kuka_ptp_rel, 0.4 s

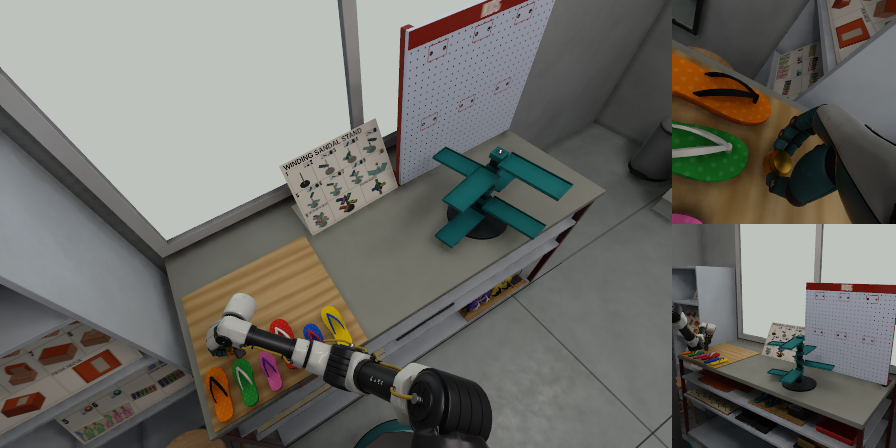R joints 36 16 74 31 -75 -29, 608 -307 39, 0 0 -100, 91 42 0, 26, tips 16 25 124, 24 66 125, 6 66 125, -10 41 58, -21 41 53. Torso joints 330. Base. Camera 112 -94 1025, 20 -58 -79, -98 -17 -12

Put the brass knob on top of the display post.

PTP_REL {A1 5.08, A2 3.85, A3 4.36, A4 6.87, A5 -11.09, A6 -3.20}
GRIP(11.3)
SET_thumb({thumb_x 0.2, thumb_y 4.4, thumb_z -1.1})
SET_index({index_x -1.2, index_y -1.9, index_z -0.5})
SET_middle({middle_x 0.1, middle_y -1.9, middle_z -1.0})
SET_ring({ring_x -1.0, ring_y 0.8, ring_z -0.4})
SET_little({little_x -0.3, little_y 0.3, little_z -1.5})
